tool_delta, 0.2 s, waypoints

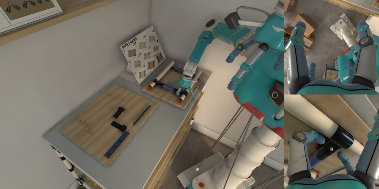R 261 775 816, -11 99 4, -65 -4 -76, 41, tips 0 -27 110, 97 0 107, 0 27 111, -97 0 108. L 250 225 291, 0 100 0, -45 0 89, 126, tips 0 73 123, 73 0 123, 0 -73 123, -73 0 123. Base. Camera 1616, 0 70 72, 100 0 0

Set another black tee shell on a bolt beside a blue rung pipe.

R500500500500500500501t500500501i500500501m500500500r500500500 L500500500 B500500500
